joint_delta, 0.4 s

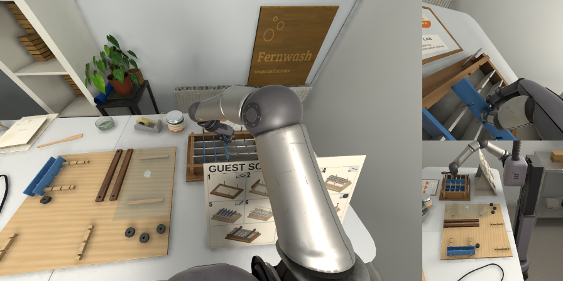R joints 128 -5 24 78 127 81 -44, 531 -112 93, -2 -6 -100, -2 -100 6, 0, tips 13 34 104, 20 45 105, 5 45 105, -8 36 47. Torso joints 843. Base. Head -6 49. Camera 129 -9 563, 66 -6 -75, -10 -100 0

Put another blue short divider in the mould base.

R495498499502498494509500t502513495i499493497m500493496r500500500 B500500500
